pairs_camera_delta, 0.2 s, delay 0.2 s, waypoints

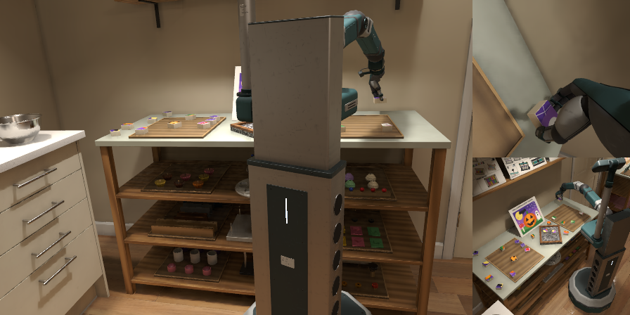R 697 -289 1777, 36 93 12, 12 -17 98, 40, tips 15 18 124, 21 73 126, 4 73 125. Base. Camera 402, -6 -95 -31

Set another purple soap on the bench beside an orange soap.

position x=-110 y=+6 z=+2 rotation rx=-0.7 ry=+2.3 rz=+9.5 grip=-14 thumb thumb_x=+0 thumb_y=+8 thumb_z=-1 index index_x=+1 index_y=-4 index_z=-1 middle middle_x=+0 middle_y=-2 middle_z=-1 | base forward=+0 left=+0 turn_left=+0.0
